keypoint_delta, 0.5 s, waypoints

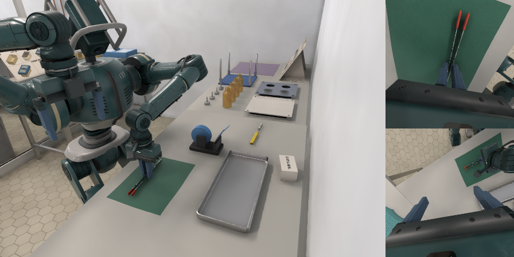R -280 254 515, 0 100 0, 63 0 78, 110. L -185 543 686, 0 100 0, -92 0 40, 10. Base. Camera 1440, -2 48 88, 100 5 0

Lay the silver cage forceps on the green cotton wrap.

R500500500 L501501500487501505513500494
